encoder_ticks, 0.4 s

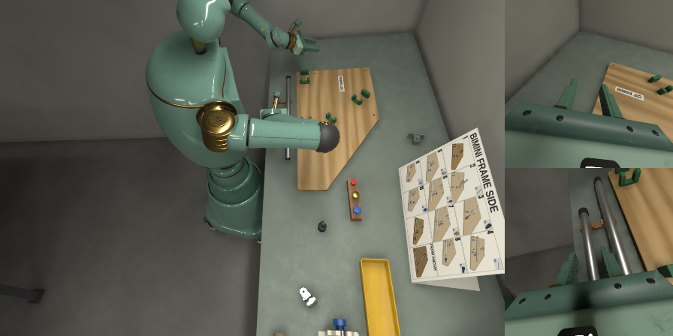R joints 85 16 -128 127 13 -50 -85, 278 79 33, 20 74 -65, 97 -26 0, 44. L joints 79 70 -101 123 18 -66 -75, 536 322 130, 89 5 -45, -1 -99 -13, 41. Torso joints 367. Base. Camera 133 -798 1026, -1 53 -85, 97 -20 -14
3019,2227,597,3494,2191,1481,1086,44,2945,2840,896,3452,2248,1298,1197,41,367,0,0,2048

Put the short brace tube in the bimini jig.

2989,2209,581,3449,2178,1491,1080,44,2945,2840,896,3451,2247,1299,1197,41,367,0,0,2048
